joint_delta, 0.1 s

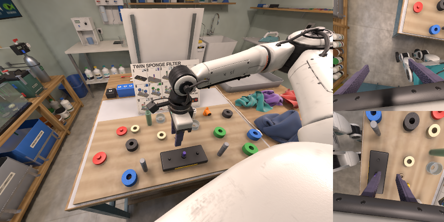R joints 108 52 -110 128 -84 79 0, 352 -199 972, 0 0 -100, 96 -30 0, 48. L joints 28 101 9 137 -54 107 -129, 230 335 1129, 0 0 -100, 0 -100 0, 128. Torso joints 402. Base. Head -29 44. Camera 142 -39 1375, 63 -34 -70, -48 -88 0

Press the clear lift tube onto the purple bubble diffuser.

R486445519394520508449500 L501499499500500501500500
